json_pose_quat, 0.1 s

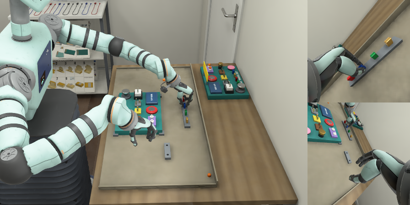R 483 -288 948, 0 0 -100, 85 52 0, 39, tips 12 14 105, 18 65 106, 4 65 105. L 664 51 838, 0 0 -100, -100 1 0, 0, tips 12 -30 104, 14 -46 106, 5 -36 60. Base. Camera 513 -1069 1670, 1 81 -59, 100 -2 -1
{"right": {"position": [0.483, -0.288, 0.948], "rotation": [0.001, 0.489, 0.872, 0.000], "gripper": 0.039, "thumb": [0.012, 0.014, 0.105], "index": [0.018, 0.065, 0.106], "middle": [0.004, 0.065, 0.105]}, "left": {"position": [0.664, 0.051, 0.838], "rotation": [0.000, 0.705, -0.709, -0.001], "gripper": 0.000, "thumb": [0.012, -0.030, 0.104], "index": [0.014, -0.046, 0.106], "middle": [0.005, -0.036, 0.060]}, "base": [0.000, 0.000, 0.000]}

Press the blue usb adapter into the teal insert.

{"right": {"middle": [0.004, 0.064, 0.105]}, "left": {"thumb": [0.013, -0.041, 0.100], "index": [0.016, -0.035, 0.101], "middle": [0.005, -0.036, 0.058]}}
